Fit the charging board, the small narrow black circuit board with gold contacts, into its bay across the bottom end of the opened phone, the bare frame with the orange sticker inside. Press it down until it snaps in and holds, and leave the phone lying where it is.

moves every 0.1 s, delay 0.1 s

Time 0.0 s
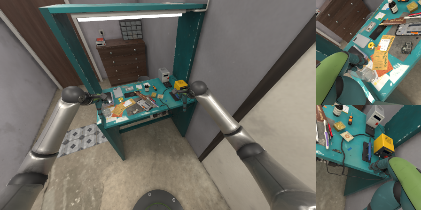C547 R541627370500600500494500600096t515488623i521606624m504606625r487607622l472604602e594615287 L421623354500600500505500400096t515512623i521394624m504394625r487393622l472396602e391618263

hold
Lt507496501i500497499m500499500
Lt537474501i501491496m500491499r500496499
Lt557443487i503475486m500478495r499487495l497496497
Lt549419466i505470479m500462483r497472485l494491493
Lt509414453i504473478m500465480r496470480l490484486
Lt485441465i503485485m500479484l491484485
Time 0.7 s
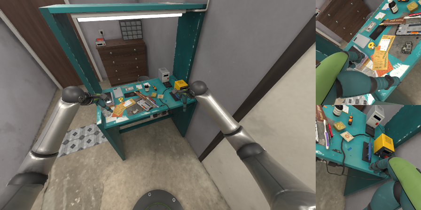C547 R541627370500600500494500600096t515488623i521606624m504606625r487607622l472604602e594615287 L421623354500600500505500400072t575458611i524372612m504369619r486378615l469393601e391618263

Lt480470482i501495495m500492492r498491492l495493493
Lt488490495i501497497m501500499l498498497
Lt494502505i501506505m501529517r500512510l499502501
Lt491511513i502517513m501583513r503556522l502525513
Lt485518516i502525517m501605472r506597495l511566504
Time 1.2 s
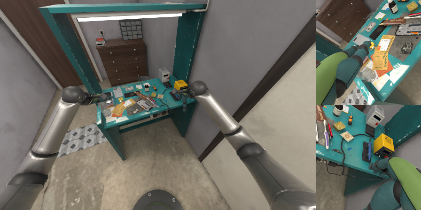C547 R541627370500600500494500600096t515488623i521606624m504606625r487607622l472604602e594615287 L421623354500600500505500400025t558399577i527361603m505356612r483360603l462383592e391618263

Lt479519514i502519511m501573442r506585451l516576470
Lt483509505i501510505r502543440l511548450
Lt491505502i500506503r501507464
Lt497502500m500500493r501500489l502499485
Lt500504500m500499495r500500496l501499496
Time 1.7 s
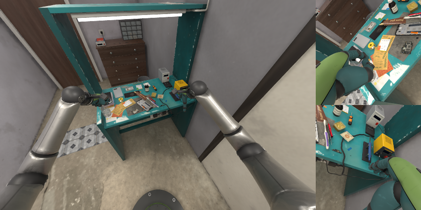C547 R541627370500600500494500600096t515488623i521606624m504606625r487607622l472604602e594615287 L421623354500600500505500400000t534418594i529387620m506461569r490462562l477463559e391618263

L507501504t500503500r500500498
L517503509501501499500t499502500m500499498
L530506515502501498500
L540508521503501498500
L545510524503501498500
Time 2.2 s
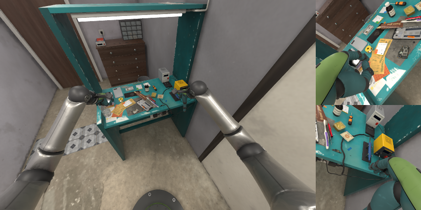C547 R541627370500600500494500600096t515488623i521606624m504606625r487607622l472604602e594615287 L428625357501600501504501400000t533422595i529390621m506460564r490463559l478463555e395619267

L546511525503502498500
L545513524503502498500
L545515523503501498500
L545516523503501498500
L545517523503502498500
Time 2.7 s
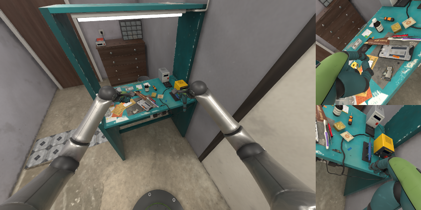C547 R541627370500600500494500600096t515488623i521606624m504606625r487607622l472604602e594615287 L453631371505600506502505400000t532422595i529390621m506460564r490463559l478463555e412622278

L544519523504502497500
L543521523504501497500
L543524523503501498500e524496513
L542525522503501498500e520492514
L539528521503501498500e524495511
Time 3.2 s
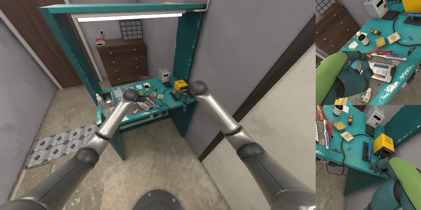C547 R541627370500600500494500600096t515488623i521606624m504606625r487607622l472604602e594615287 L477642383509599510499510401000t532422595i529390621m506460564r490463559l478463555e428622285

L538530520503502497500
L536533519504502497500
L534536518504501497500
L529538515
L522535512502500499500e523488510
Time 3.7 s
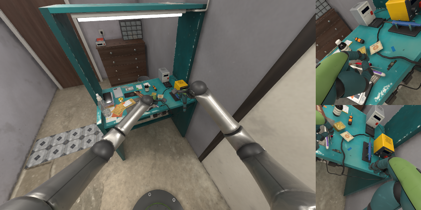C547 R541627370500600500494500600096t515488623i521606624m504606625r487607622l472604602e594615287 L498659394514598515497516401000t532422595i529390621m506460564r490463559l478463555e445620290

L515529508e514486511
L508522506e510488509
L504514503e506492506
L501505501500500500500
hold
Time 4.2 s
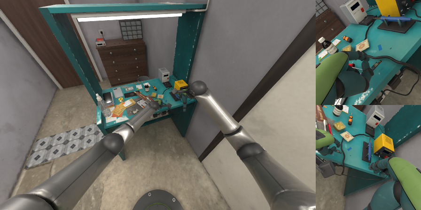C547 R541627370500600500494500600096t515488623i521606624m504606625r487607622l472604602e594615287 L506673398515597517497517402000t532422595i529390621m506460564r490463559l478463555e453613295

L499500500
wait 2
L500501500
L501502500500499501500
L502504499499498502500
L502504498499498502500e503495503
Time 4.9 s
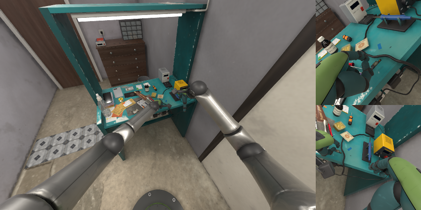C547 R541627370500600500494500600096t515488623i521606624m504606625r487607622l472604602e594615287 L506674398514598517497517402000t532422595i529390621m506460564r490463559l478463555e454613295

L501505498499498502500e502495504
L501504499499497502500e504495503
L502505498499497502500e506495503
L502505499499498502500e506495503
L501504499499498502500e506495503
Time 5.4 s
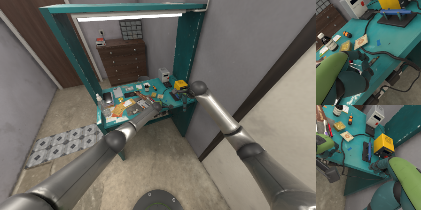C547 R541627370500600500494500600096t515488623i521606624m504606625r487607622l472604602e594615287 L507676397509598515501515401000t532422595i529390621m506460564r490463559l478463555e456611297

L501504499e506495502
L500505500499499501500e506495502
L500504501e505495503
L500502502e504495503
L499502502e503496502
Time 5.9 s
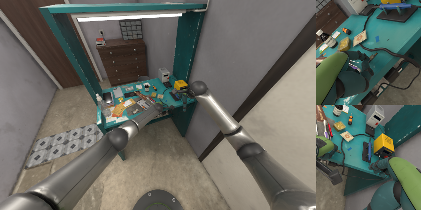C547 R541627370500600500494500600096t515488623i521606624m504606625r487607622l472604602e594615287 L507678397507599514503514401000t532422595i529390621m506460564r490463559l478463555e459608298

L499503501e502496502
L500502501e502496502
L499501502e503496502
L499502501e503496502
L500502501
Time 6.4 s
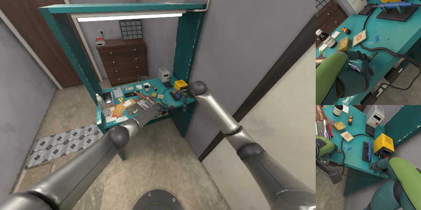C547 R541627370500600500494500600096t515488623i521606624m504606625r487607622l472604602e594615287 L506679398507599514503514401000t532422595i529390621m506460564r490463559l478463555e460606299

L500502501
L500500500
Li500501500
hold
hold
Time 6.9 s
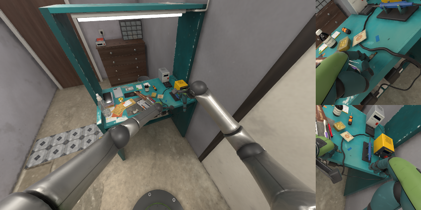C547 R541627370500600500494500600096t515488623i521606624m504606625r487607622l472604602e594615287 L506680399507599514503514401000t532422595i529390621m506460564r490463559l478463555e461605300

hold
hold
L500501496
L500501492
L497501488e477506500
L495501485i499502501e470504501
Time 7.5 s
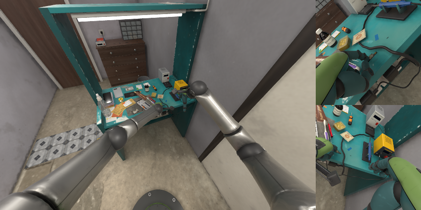C547 R541627370500600500494500600096t515488623i521606624m504606625r487607622l472604602e594615287 L506680396507599514503514401000t532422595i529389621m506460564r490463559l478463555e458607299

L490501485e468502501
L488501486e471503499
L485501488e474504497
L484501490i500502501e476504496
L485501493
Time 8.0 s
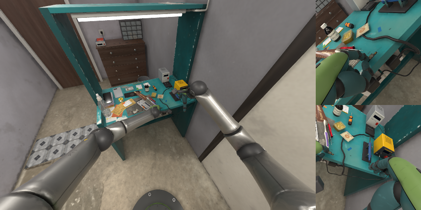C547 R541627370500600500494500600096t515488623i521606624m504606625r487607622l472604602e594615287 L500680389507599515503515401000t532422595i529390621m506460564r490463559l478463555e442609299

L487501495
L490501497
L493501498
L497498499
L499495500i499503501
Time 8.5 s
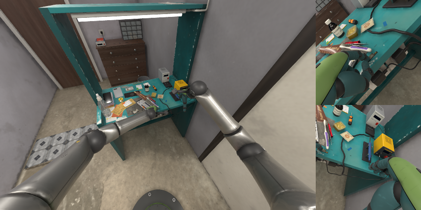C547 R541627370500600500494500600096t515488623i521606624m504606625r487607622l472604602e594615287 L495680387507599515503514401000t532422595i529390621m506460564r490463559l478463555e434610297

L500490500
L500488500i499500500
L500492500i500498499
L500497501
hold
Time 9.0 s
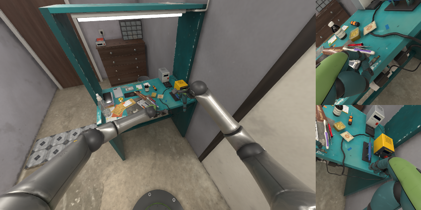C547 R541627370500600500494500600096t515488623i521606624m504606625r487607622l472604602e594615287 L495676387507599514503514401000t532422595i528391622m506460564r490463559l478463555e432609298

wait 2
Lt500506508i498500501m500500501
Lt498526523i494501502m500499503r500499501
Lt490564531i491503502m500498507r500499503l500500501
Lt487573521i492505502m501499506r500498506l501499503
Lt487554507i493504501m500498507
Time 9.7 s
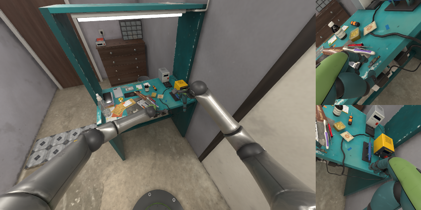C547 R541627370500600500494500600096t515488623i521606624m504606625r487607622l472604602e594615287 L495676387507599514503514401010t530450619i522391623m506459567r490462560l478463555e432609298

Lt491533495
Lt495516496m500498503r500499502l500500501
Li499500500l500500501
hold
Ll500499501
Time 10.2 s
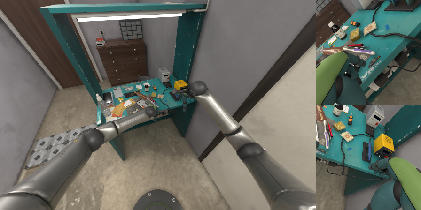C547 R541627370500600500494500600096t515488623i521606624m504606625r487607622l472604602e594615287 L495676387507599514503514401071t515512623i515394624m506456574r490460566l479462559e432609298

L500499500500499499500t500493501i500502501
L500496503501494496500t500487501i500508501
L500493506502490493500t500486500i500511502
L501493507502488492500t500488495i500512500
L501495509502487492500t500489489i500512492
L502497511502487491500t501489484i500511488e511501501
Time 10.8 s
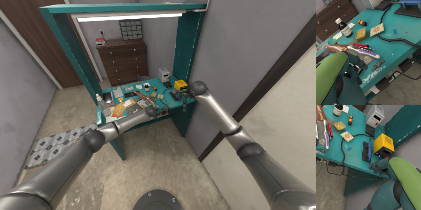C547 R541627370500600500494500600096t515488623i521606624m504606625r487607622l472604602e594615287 L495673389513598517517515403049t515496623i515407626m506456574r490460566l478461559e433610297

L501499511502487491500t501491487i501511484e512500501
L501500511502489493500t501489493i501510490
L502501511502491495500t501490498i501510495
L502502512501495497500t501489500i501509499
L502502512t501493499
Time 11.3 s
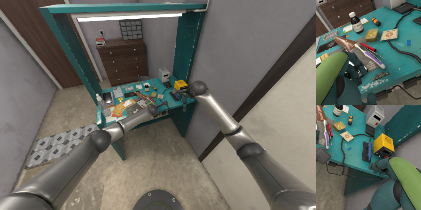C547 R541627370500600500494500600096t515488623i521606624m504606625r487607622l472604602e594615287 L496673395522594525539514409022t517478607i516426608m506456574r490460566l478461559e440611298

L502503511i501505500
L502504510t499503499i501505498m500500499r500500499l501500499
L502504509t499505500i500502500m500500499r500500501l501500500
L501504507t500499500m500500501r500500501e512492505
L501503506t501493498i501507497m500500499r500500499l500500499e509492505
